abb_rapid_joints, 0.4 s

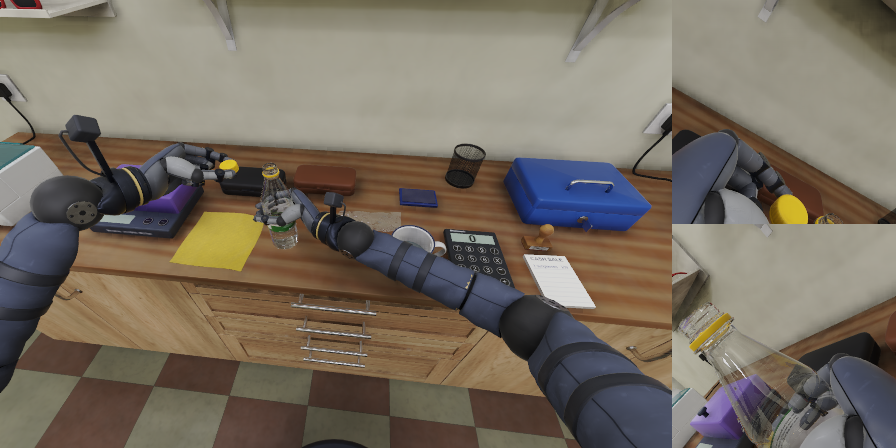R joints 53 9 -75 77 -142 3 -84, 561 220 940, -16 98 -15, 98 17 9, 14, tips 17 22 122, 17 56 122, 4 46 124, -12 52 120, -28 65 109. L joints 9 51 6 123 66 -48 75, 538 249 1064, 36 -87 -32, -92 -39 1, 14, tips 15 -26 124, 15 -65 125, 6 -45 63, -10 -43 56, -22 -41 51. Torso joints 655. Camera 130 9 1368, 69 7 -72, 11 -99 0
T_ROB_R: MoveAbsJ [53.5,9.3,-74.9,77.0,-142.2,3.1,-83.8], vmax, fine, tool0;
T_ROB_R: g_MoveTo 13.8;
T_ROB_R: Set_thumb [17.4,21.9,122.1];
T_ROB_R: Set_index [17.2,55.6,121.9];
T_ROB_R: Set_middle [4.5,45.9,124.2];
T_ROB_R: Set_ring [-11.5,52.2,119.9];
T_ROB_R: Set_little [-27.9,65.0,108.9];
T_ROB_L: MoveAbsJ [9.1,50.8,6.3,123.0,66.1,-48.3,75.5], vmax, fine, tool0;
T_ROB_L: g_MoveTo 14.2;
T_ROB_L: Set_thumb [14.8,-25.6,124.1];
T_ROB_L: Set_index [14.9,-64.9,125.1];
T_ROB_L: Set_middle [6.5,-44.9,62.8];
T_ROB_L: Set_ring [-9.9,-42.9,55.8];
T_ROB_L: Set_little [-21.8,-41.3,51.0];
Set_torso [655.4];

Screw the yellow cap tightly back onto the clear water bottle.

T_ROB_R: MoveAbsJ [53.5,9.3,-75.0,76.8,-142.1,3.0,-83.7], vmax, fine, tool0;
T_ROB_R: g_MoveTo 0.5;
T_ROB_R: Set_thumb [19.4,61.2,107.8];
T_ROB_R: Set_index [20.0,37.1,115.0];
T_ROB_R: Set_middle [5.2,34.2,118.2];
T_ROB_R: Set_ring [-11.9,51.8,119.5];
T_ROB_R: Set_little [-27.7,64.3,108.7];
T_ROB_L: MoveAbsJ [14.5,43.9,0.5,133.1,35.5,-64.8,100.1], vmax, fine, tool0;
T_ROB_L: g_MoveTo 0.2;
T_ROB_L: Set_thumb [16.3,-47.3,117.4];
T_ROB_L: Set_index [18.0,-44.7,118.1];
T_ROB_L: Set_middle [6.4,-44.4,63.1];
T_ROB_L: Set_ring [-10.0,-42.3,56.0];
T_ROB_L: Set_little [-21.4,-41.3,51.0];
